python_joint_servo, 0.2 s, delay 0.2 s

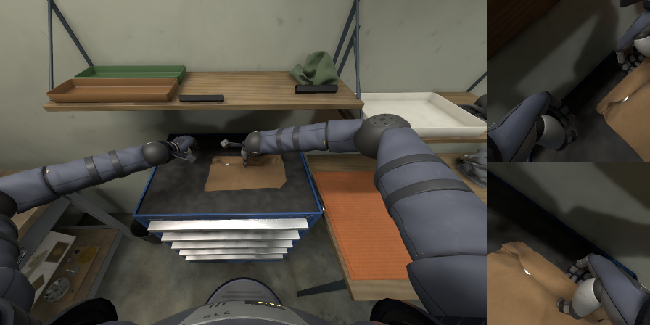R joints 89 14 -116 81 53 -50 89, 626 -3 977, -2 9 -100, 100 3 -2, 36, tips 15 20 125, 21 71 126, 4 71 126, -13 70 122, -28 71 109. L joints 71 56 -90 106 27 -41 65, 614 210 1028, 29 -8 -95, -92 23 -30, 15, tips 15 -32 125, 21 -61 125, 4 -62 125, -13 -62 122, -28 -64 109. Torso joints 817. Base. Head 0 49. Camera 129 0 1526, 66 0 -75, 0 -100 0
right.servo_j([1.560, 0.245, -2.024, 1.413, 0.929, -0.877, 1.556])
right.gripper.move(0.036)
right.move_thumb(0.015, 0.020, 0.125)
right.move_index(0.021, 0.071, 0.126)
right.move_middle(0.004, 0.071, 0.126)
right.move_ring(-0.013, 0.070, 0.122)
right.move_little(-0.028, 0.071, 0.109)
left.servo_j([1.233, 0.978, -1.562, 1.847, 0.463, -0.714, 1.126])
left.gripper.move(0.015)
left.move_thumb(0.015, -0.032, 0.125)
left.move_index(0.021, -0.061, 0.125)
left.move_middle(0.004, -0.062, 0.125)
left.move_ring(-0.013, -0.062, 0.122)
left.move_little(-0.028, -0.064, 0.109)
torso.move(0.817)
base.move(0.000, 0.000, 0.000)
head.move(0.001, 0.849)

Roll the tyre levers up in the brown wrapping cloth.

right.servo_j([1.557, 0.245, -2.024, 1.414, 0.927, -0.876, 1.558])
right.gripper.move(0.014)
right.move_thumb(0.015, 0.028, 0.125)
right.move_index(0.021, 0.061, 0.126)
right.move_middle(0.004, 0.062, 0.126)
right.move_ring(-0.013, 0.061, 0.121)
right.move_little(-0.027, 0.063, 0.109)
left.move_middle(0.004, -0.062, 0.126)
head.move(0.001, 0.848)
